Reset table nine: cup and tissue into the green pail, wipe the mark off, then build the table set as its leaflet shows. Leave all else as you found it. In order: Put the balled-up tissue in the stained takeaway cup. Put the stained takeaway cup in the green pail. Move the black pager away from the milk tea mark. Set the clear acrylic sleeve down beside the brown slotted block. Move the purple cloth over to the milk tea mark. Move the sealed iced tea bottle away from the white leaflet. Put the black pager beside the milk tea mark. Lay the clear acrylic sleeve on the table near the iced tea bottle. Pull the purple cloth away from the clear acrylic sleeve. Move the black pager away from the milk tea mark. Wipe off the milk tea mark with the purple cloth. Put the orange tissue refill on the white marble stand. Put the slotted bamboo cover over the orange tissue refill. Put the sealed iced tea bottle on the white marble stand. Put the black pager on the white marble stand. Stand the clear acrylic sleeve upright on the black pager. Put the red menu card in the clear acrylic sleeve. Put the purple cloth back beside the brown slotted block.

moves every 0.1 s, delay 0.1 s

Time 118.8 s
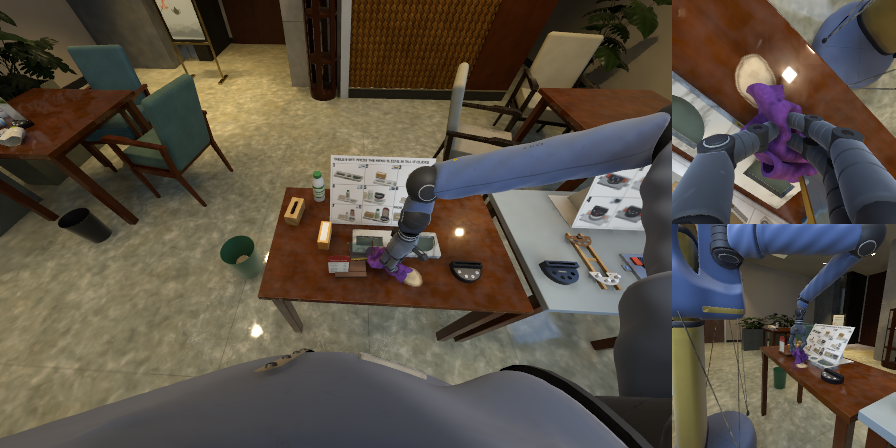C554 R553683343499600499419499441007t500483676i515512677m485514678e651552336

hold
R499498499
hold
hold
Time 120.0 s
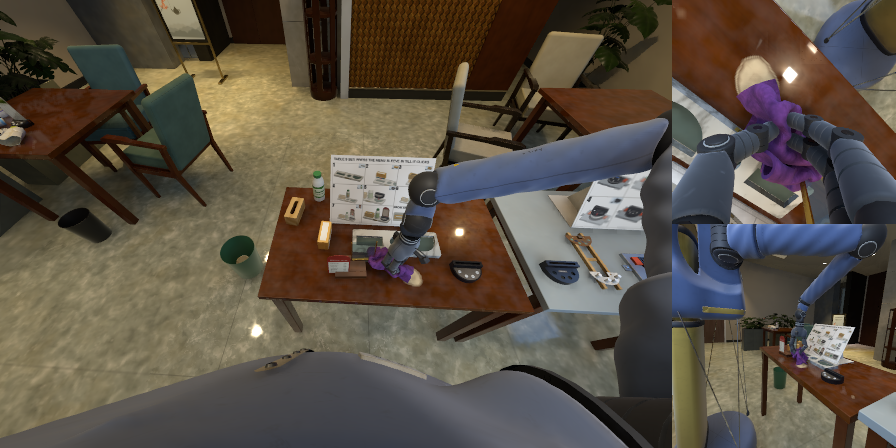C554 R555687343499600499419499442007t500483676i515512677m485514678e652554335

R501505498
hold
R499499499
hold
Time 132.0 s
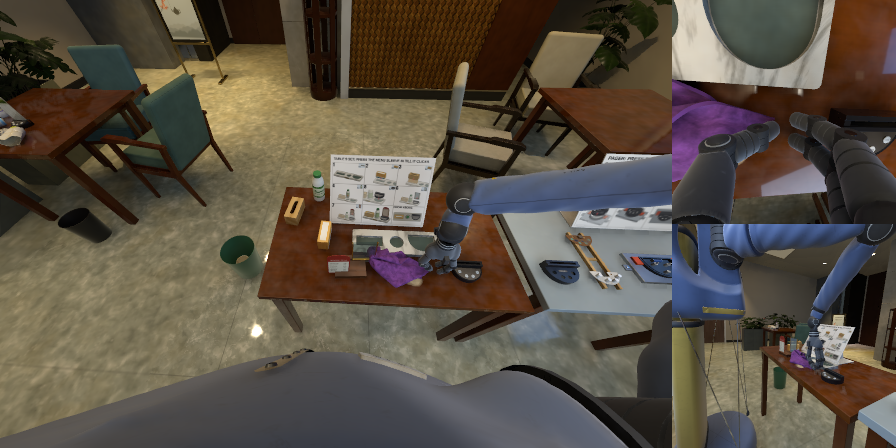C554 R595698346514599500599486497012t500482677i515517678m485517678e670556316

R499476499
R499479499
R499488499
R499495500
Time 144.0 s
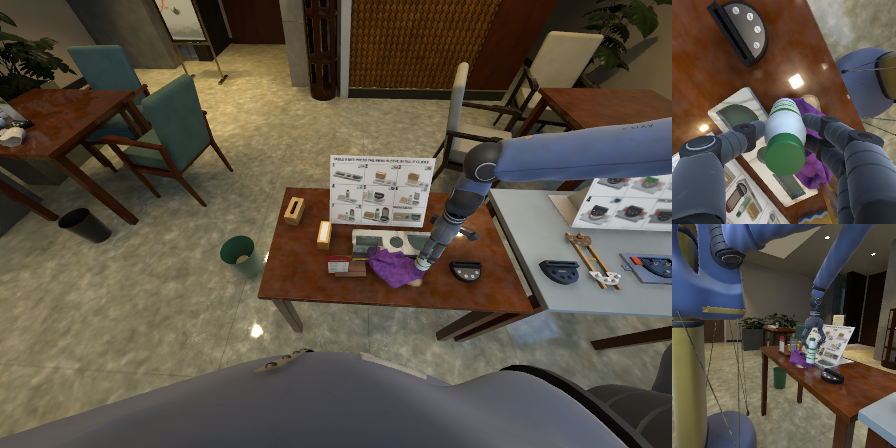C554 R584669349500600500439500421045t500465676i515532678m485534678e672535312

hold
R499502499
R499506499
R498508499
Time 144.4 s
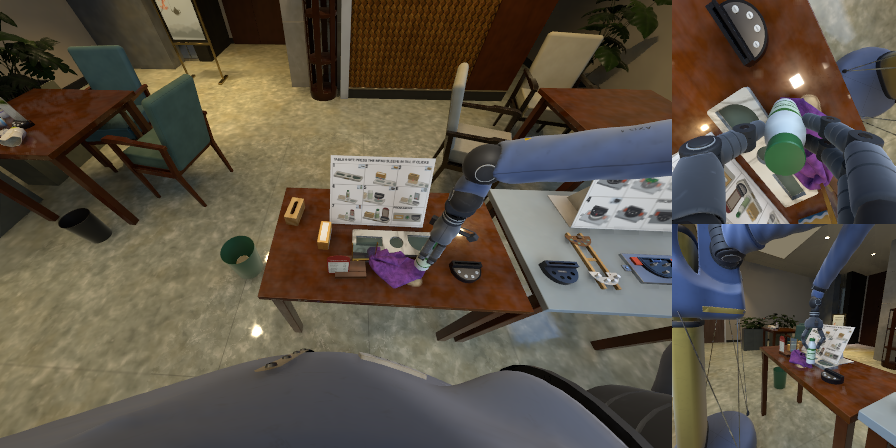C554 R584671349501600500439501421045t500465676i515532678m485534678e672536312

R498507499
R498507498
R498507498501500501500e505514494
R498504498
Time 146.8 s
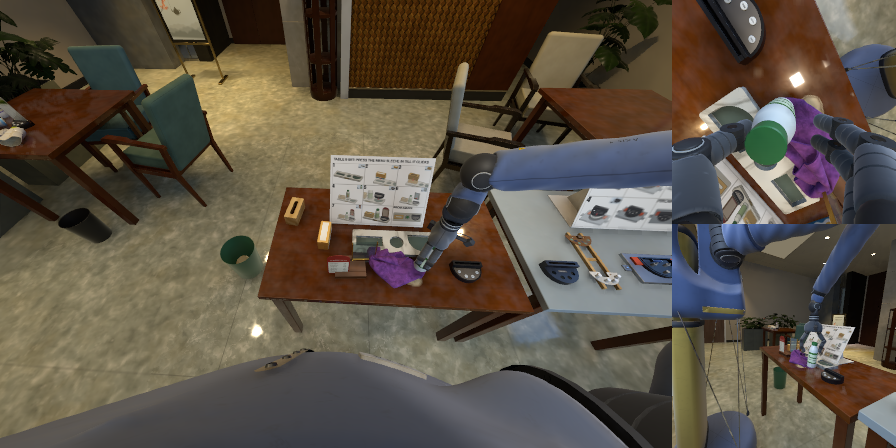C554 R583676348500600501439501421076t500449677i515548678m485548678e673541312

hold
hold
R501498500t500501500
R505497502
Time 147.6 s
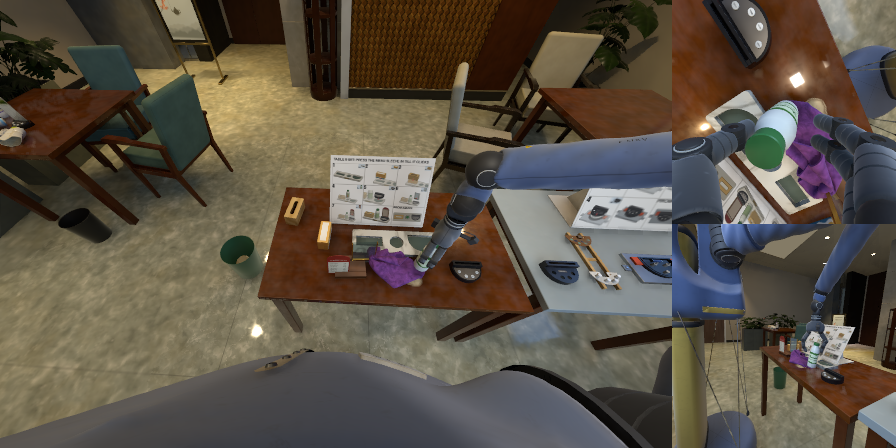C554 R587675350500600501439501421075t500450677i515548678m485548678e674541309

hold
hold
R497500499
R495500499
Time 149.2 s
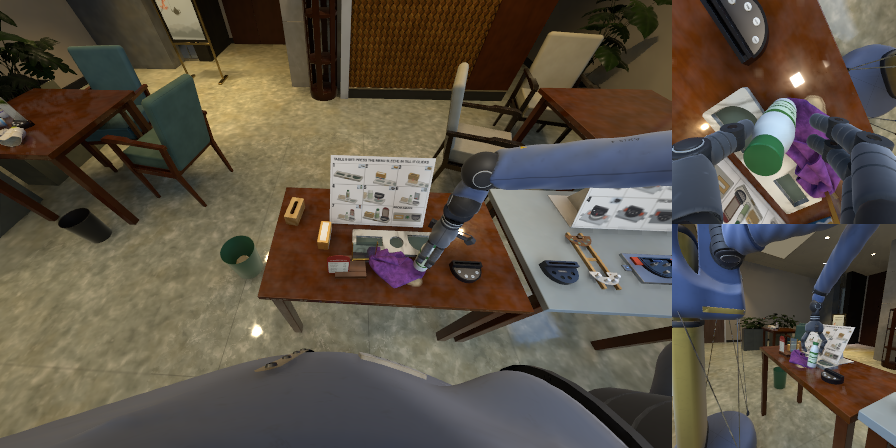C554 R584675349500600501439501421071t500449677i515542678m485542678e673541311

Rt500501500i500495500m500495500
Rt500501500i500495500m500495500
Rt500501500i500495500m500495500
Rt500501500i500495500m500495500
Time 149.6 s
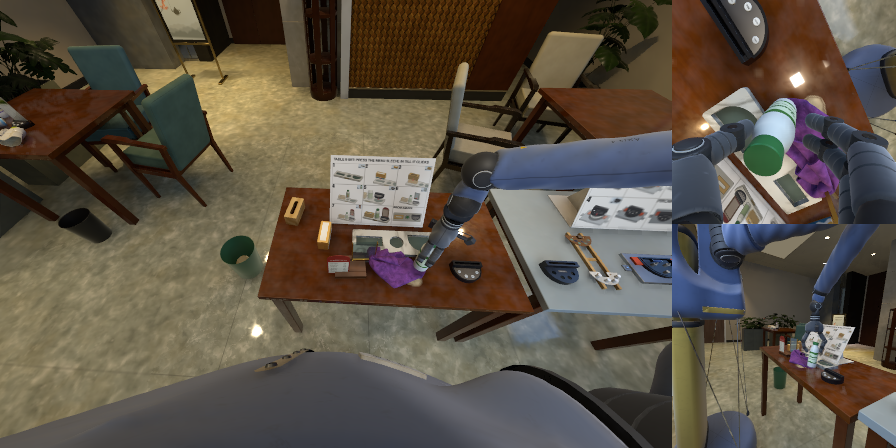C554 R584675349500600501439501421065t500449677i515536678m485536678e673541311

Rt500501500i500495500m500495500
Rt500501500i500495500m500495500
Rt500501500i500495500m500495500
Rt500501500i500495500m500495500
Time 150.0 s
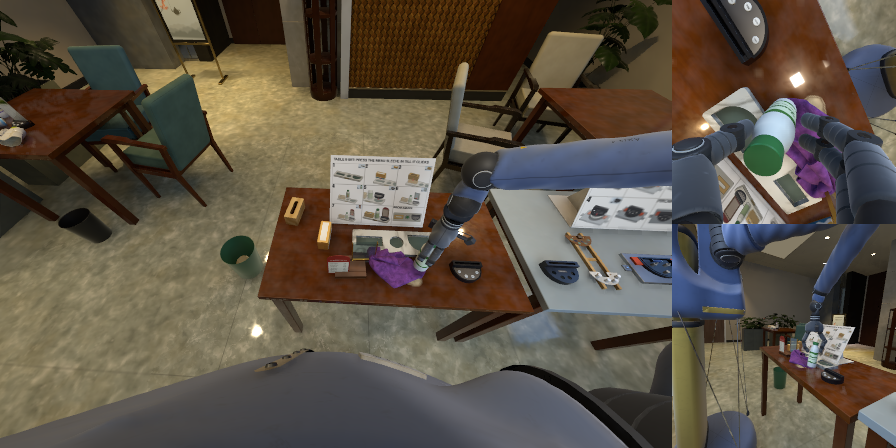C554 R584676349500600501439501421059t500449677i515530678m485531678e673541311

Rt500501500i500495500m500495500
Rt500501500i500495500m500495500
Rt500501500i500495500m500495500
Rt500501500i500495500m500495500
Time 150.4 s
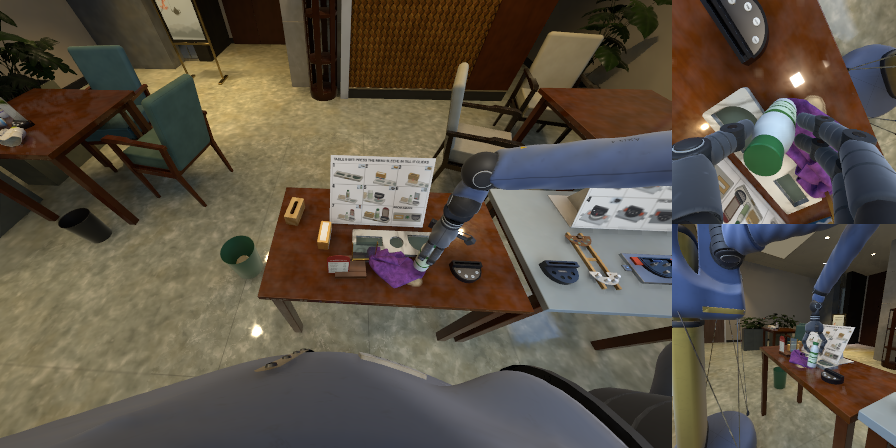C554 R584675349500600501439501421053t500449677i515525678m485525678e673541311

Rt500501500i500495500m500495500
Rt500501500i500495500m500499500
Ri500495500
Rt500501500i500495500
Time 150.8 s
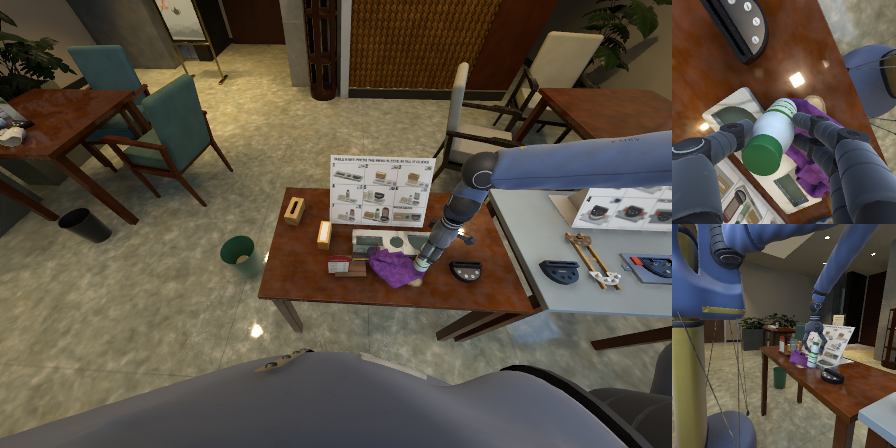C554 R584675349500600501439501421050t500448677i515519678m485522679e673541311

Ri500495500
Rt500509499i500495498m500493498
Rt500519497i500489495m500486495
R499495499t500527495i500484492m500482493
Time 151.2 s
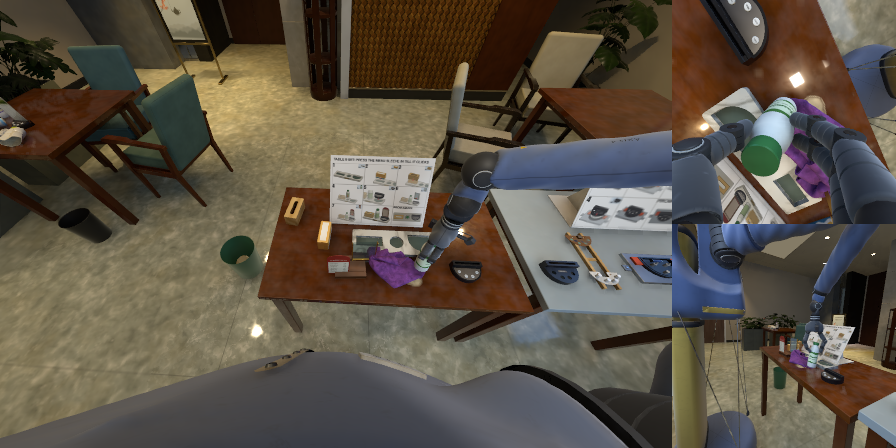C554 R584676349500600501439501421048t500448677i515516679m485522678e673541311

R498487499
R494482497t500526496i500482493m500481493
R488484494
R484488491
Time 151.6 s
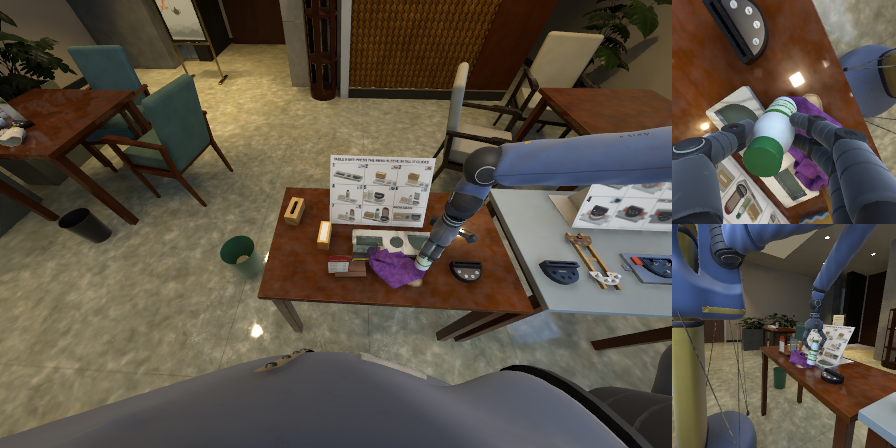C554 R584672349500600501439501421045t500451676i515516678m485521678e673539310

R481492490e491495511
R481494490
R482495491
R487496492
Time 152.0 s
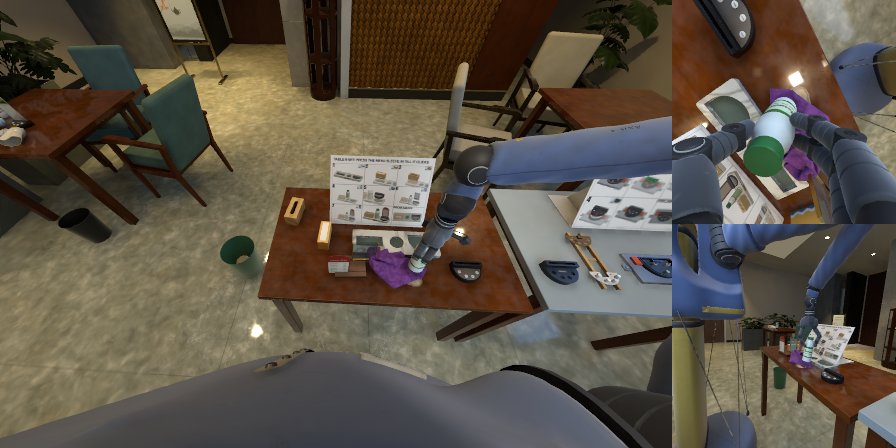C554 R576668345500600501439501421045t500451676i515516678m485521678e669537316

hold
hold
hold
hold
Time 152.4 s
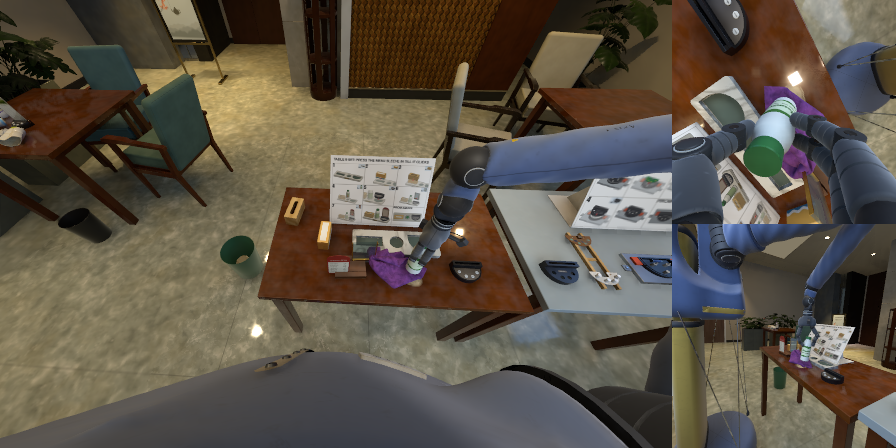C554 R574668343500600501439501421045t500451676i515516678m485521678e668537318

R497501496503500499500
R495503493506500498500
R495504492507500498500
R495505492507500498500
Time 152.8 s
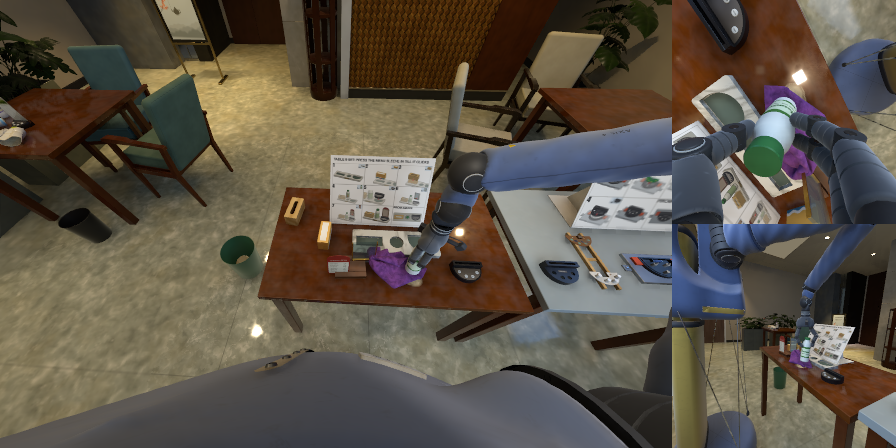C554 R573670342501600507439506421045t500451676i515516678m485521678e667538319

R496505494505500499500
R498505496503500499500
R499505498
R499505499
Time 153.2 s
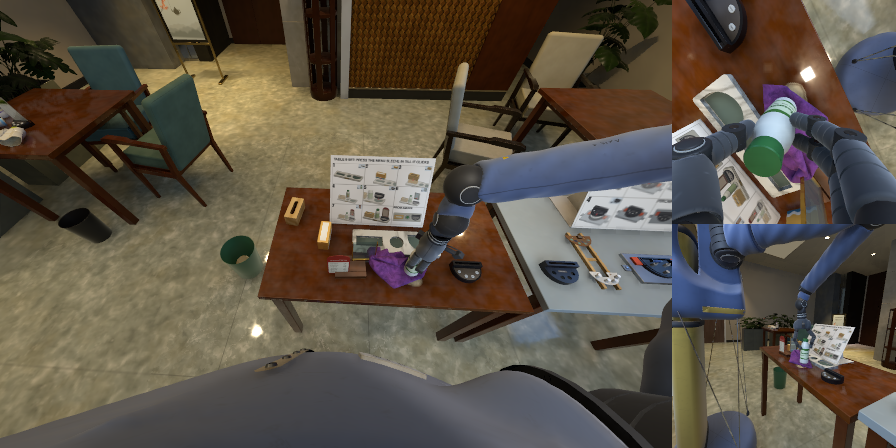C554 R572673340503599513439512422045t500451676i515516678m485521678e666541321

R499503499
hold
hold
R498501499t500513499i500491497m500490497
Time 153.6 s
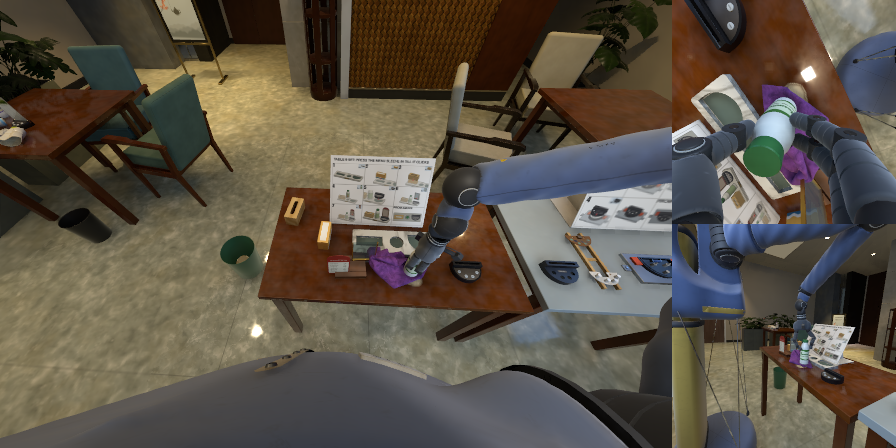C554 R572674341503599513439512422045t500451676i515516678m485521678e666543321

Rt500501500i500499500m500499500
Rt500499500i500502500m500501500
R499500499t500498500i500503500m500503500
Rt500497500i500504500m500504500
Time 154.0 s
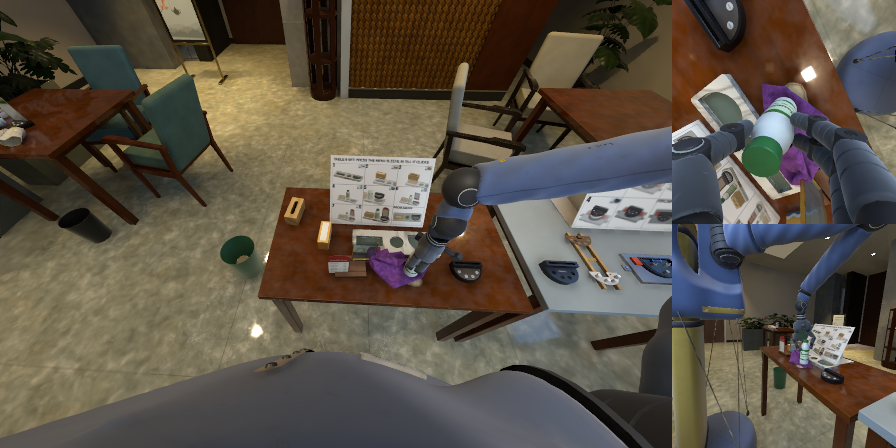C554 R572674341503599513439512422049t500449676i515517678m485522678e666543321

Rt500493500i500513500m500513500
Rt500485500i500528500m500526500
Rt500481500i500530501m500532500
Rt500485500i500530500m500526500
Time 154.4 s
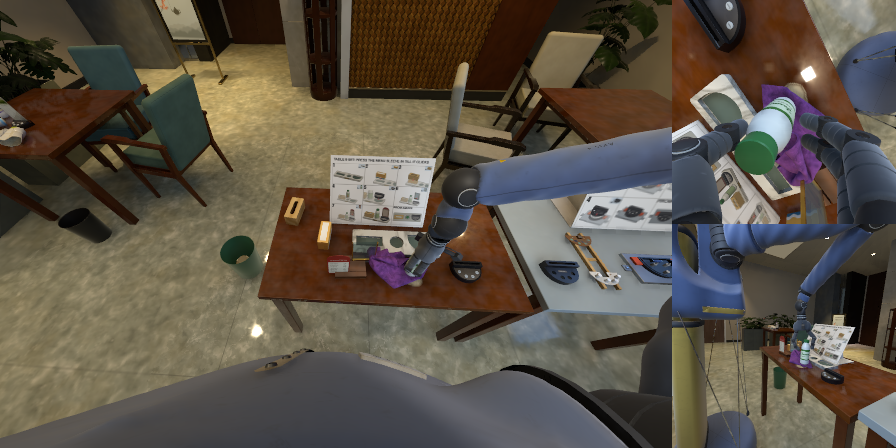C554 R572674340503599513439512422078t500438677i515536679m485540679e666543321

Rt500493500i500519499m500515499
Rt500501500
Rt500504500
Rt500506500
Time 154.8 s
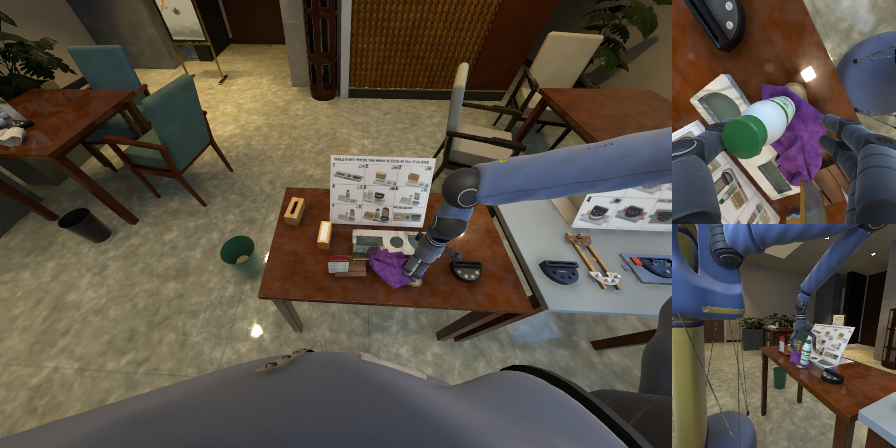C554 R572674340503599513439512422109t500428677i515559678m485560678e666543321

Rt500507500
Rt500507500
hold
hold
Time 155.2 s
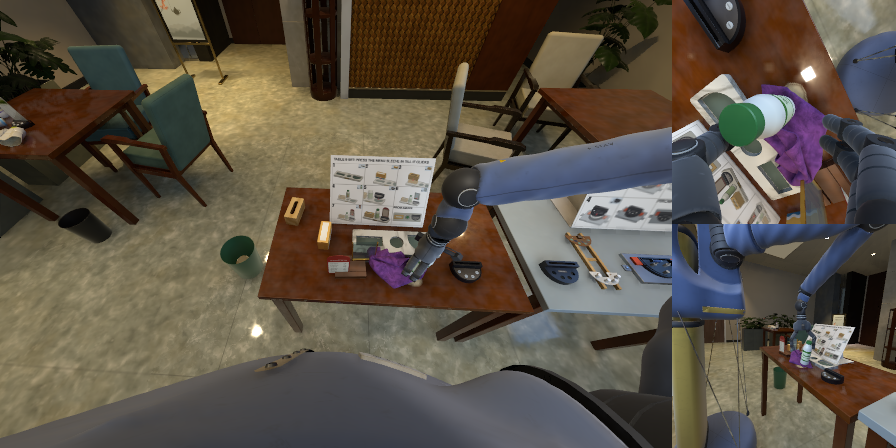C554 R572674340503599513439512422101t500436677i515560678m485561678e666543321

hold
hold
hold
hold
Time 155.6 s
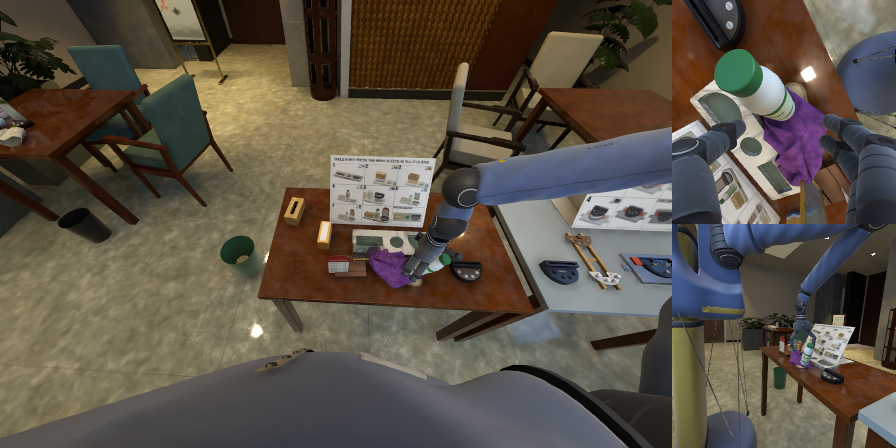C554 R572674340503599513439512422100t500438677i515560678m485561678e666543321

hold
hold
hold
hold
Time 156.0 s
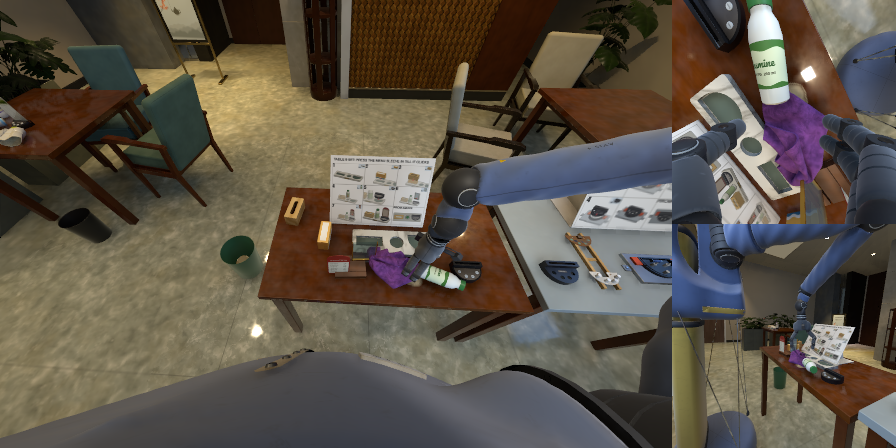C554 R572674340503599513439512422100t500438677i515560678m485561678e666543321

hold
hold
hold
hold
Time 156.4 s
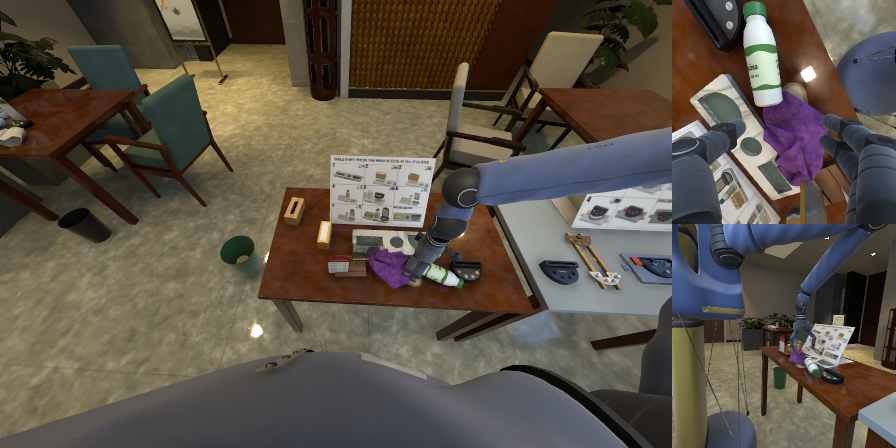C554 R572674340503599513439512422100t500438677i515560678m485561678e666543321

R501493499500499502500t500506500i500492500m500492500
R505489499498499504500t500510500i500488500m500488500e519493475
R511493498496499509500t500510500i500489500m500488500e531493457
R516499498495498513500t500507500i500495500m500495500e541502440
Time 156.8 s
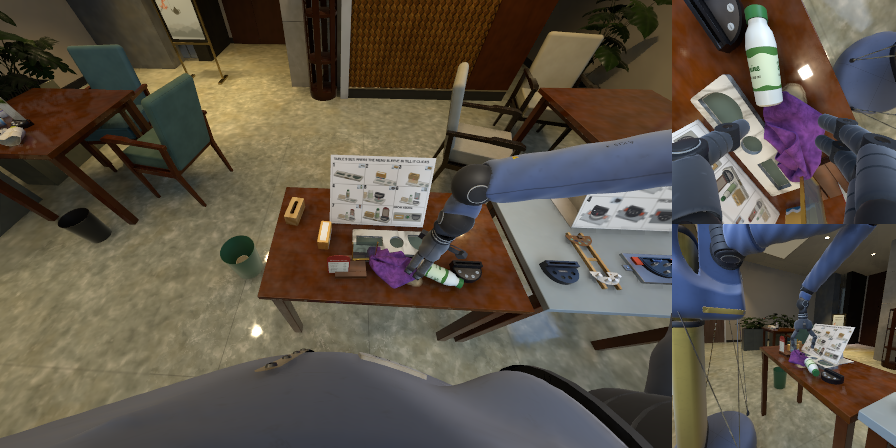C554 R573672340500599512440509421089t500443677i515554678m485554678e669541316

R519503498495497516500t500496500
R520505498496497517500t500501500i500498500m500499500
R522506497498497518500t500504500i500497500m500497500
R523507497501497518500t500514498i500491499m500491499
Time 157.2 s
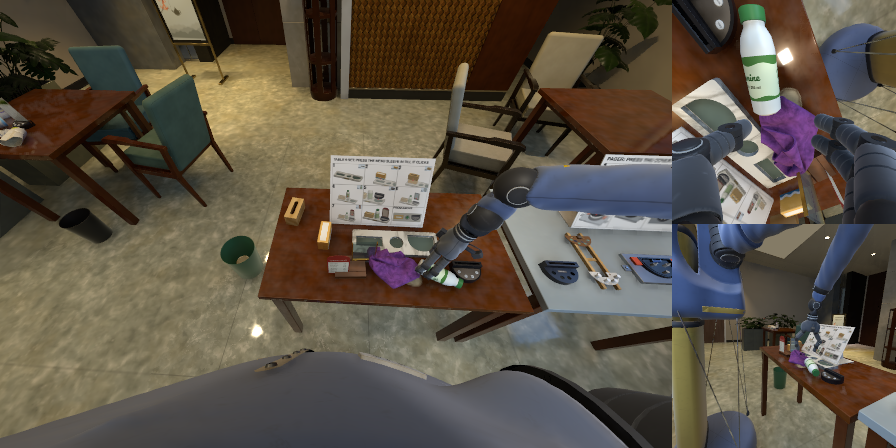C554 R580674340479598504443491419081t500446677i515549678m485549678e685544291

R525507496505498517500t500502500i500499500m500499500
R526507495509499516500t500499500i500502500
R526507494512498514500
R526508494514498511500
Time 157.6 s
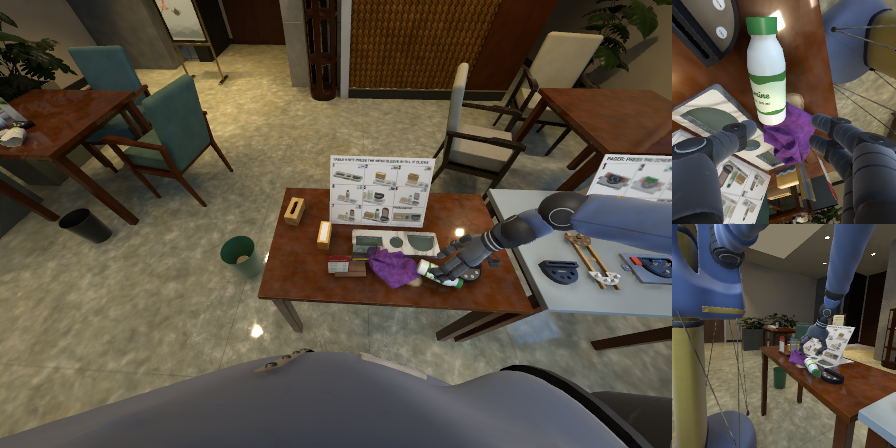C554 R591677339453588510450482415072t500452676i515546678m485546678e695552261

R523507495515499508500e505513441
R520506495515499505500
R515504496512500502500
R510502497508500501500
